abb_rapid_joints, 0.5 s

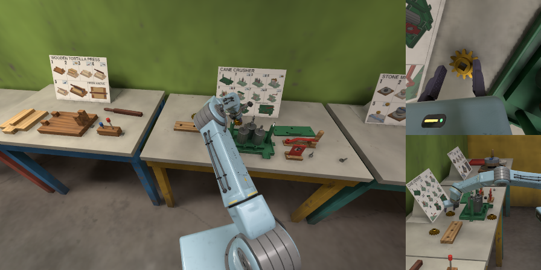R joints -10 72 -51 66 18 49 -146, 729 -235 42, 14 -49 -86, -96 -28 0, 53. Torso joints 506. Base. Camera 19 166 696, 69 -16 -71, -22 -97 0
MoveAbsJ [-9.9,72.0,-51.5,65.6,17.8,48.5,-146.0], vmax, fine, tool0;
g_MoveTo 53.1;
Set_torso [505.8];
Set_base [0.0,0.0,0.0];

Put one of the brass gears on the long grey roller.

MoveAbsJ [-8.9,74.0,-51.2,62.8,17.6,48.8,-144.9], vmax, fine, tool0;
g_MoveTo 42.6;
